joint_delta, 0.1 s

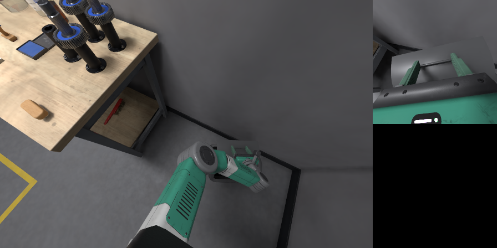R joints -9 59 118 76 -15 -84 55, 517 -194 559, 69 34 -64, 43 -90 -1, 75. Torso joints 21. Base. Camera 250 26 1309, 32 17 -93, 46 -89 0

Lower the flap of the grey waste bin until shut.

R498499497492494514507497 B500500500
